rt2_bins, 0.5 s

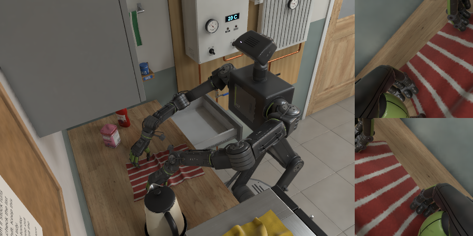R 627 -137 926, 4 2 -100, 95 31 4, 49, tips 15 14 125, 21 78 125, 4 77 125, -13 78 122, -27 80 109. L 618 58 926, 2 0 -100, -96 28 -2, 36, tips 15 -22 124, 21 -72 125, 4 -72 125, -13 -72 122, -28 -74 109. Base. Camera 798 879 2002, -28 -73 -62, -90 43 -9

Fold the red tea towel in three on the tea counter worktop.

0 142 127 128 128 128 128 138 128 129 128 128 128 128 128 128 128 128 128 128 128 128 128 128 128 128 128 128 128 161 128 128 128 128 128 128 128 128 128 128 128 128 128 128 128 128 128 128
